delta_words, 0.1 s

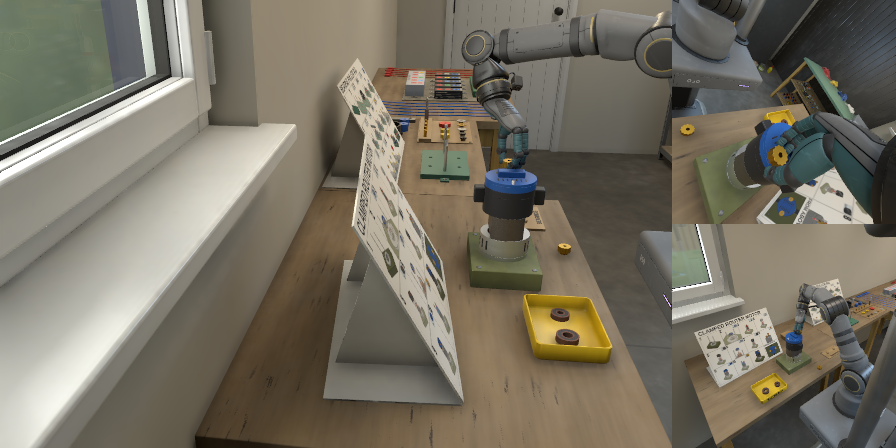R 319 371 1121, 0 100 0, 30 0 -95, 29, tips 12 18 105, 17 61 105, 3 58 105. Base. Camera 575, 0 40 91, 100 1 0

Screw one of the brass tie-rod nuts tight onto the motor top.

R right 1 near 1 ccw 1 open 1t501500500i500500500m501503501 B500500500
